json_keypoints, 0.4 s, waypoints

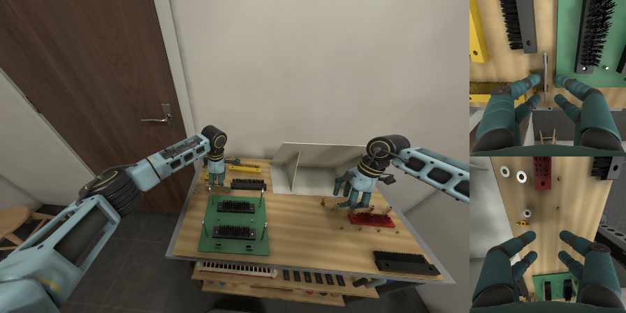R 479 -358 148, -7 8 -99, -100 3 7, 34, tips 18 -25 131, 19 25 131, -19 25 131, -19 -25 130. L 568 106 106, 0 0 -100, -100 1 0, 22, tips 19 19 131, 19 -19 131, -19 -19 131, -19 19 131. Base. Head 4 41. Camera 138 5 627, 75 5 -66, 7 -100 0
{"right": {"points": [487.3, -368.3, 267.5, 505.8, -358.9, 146.3, 452.0, -357.3, 150.2], "thumb": [18.4, -25.0, 130.6], "index": [18.6, 25.2, 130.8], "middle": [-18.6, 24.8, 130.6], "ring": [-18.6, -25.2, 130.4]}, "left": {"points": [567.6, 106.1, 226.4, 546.7, 106.2, 106.4, 588.5, 105.8, 106.4], "thumb": [18.6, 19.2, 130.8], "index": [18.6, -18.8, 130.8], "middle": [-18.6, -19.2, 131.0], "ring": [-18.6, 18.7, 131.1]}, "base": [0.0, 0.0, 0.000], "head": [0.072, 0.721]}

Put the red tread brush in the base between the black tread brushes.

{"right": {"points": [471.6, -527.4, 217.6, 498.5, -528.2, 97.7, 445.0, -526.5, 97.6], "index": [18.6, 24.9, 130.8], "middle": [-18.6, 24.3, 130.5], "ring": [-18.6, -25.3, 130.3]}, "left": {"points": [567.4, 106.4, 225.7, 546.9, 106.5, 105.7, 588.6, 106.1, 105.8], "thumb": [18.6, 19.3, 130.8], "index": [18.6, -19.3, 130.9], "middle": [-18.6, -19.4, 131.1], "ring": [-18.6, 19.4, 131.2]}, "base": [0.0, -0.1, 0.000]}
